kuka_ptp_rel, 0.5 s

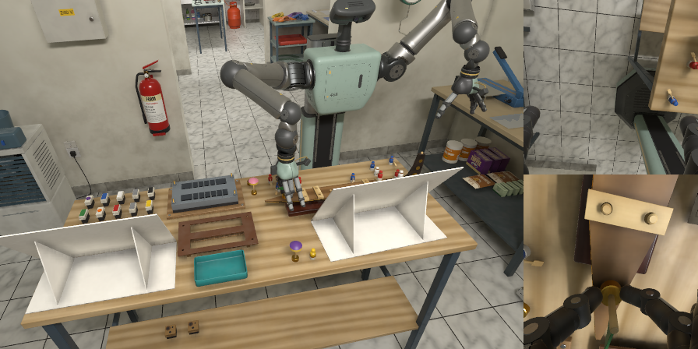R joints 123 55 -130 102 -74 14 118, 520 -380 81, 2 -1 -100, 97 25 2, 14, tips 0 -17 144, 23 87 141, 0 16 146, -23 84 143. L joints -6 142 17 121 -61 45 -125, 417 343 266, 0 0 -100, 0 -100 0, 126, tips 0 76 145, 23 -102 129, 0 -74 147, -23 -102 129. Torso joints 679. Base. Camera 1442 -633 850, -80 15 -58, 20 98 -3

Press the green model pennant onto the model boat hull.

R: PTP_REL {A1 -0.85, A2 0.04, A3 -0.08, A4 -0.14, A5 0.65, A6 -0.55, A7 -0.03}
R: GRIP(0.6)
L: PTP_REL {A1 -0.12, A2 0.05, A3 0.01, A4 -0.12, A5 0.03, A6 0.02, A7 -0.04}
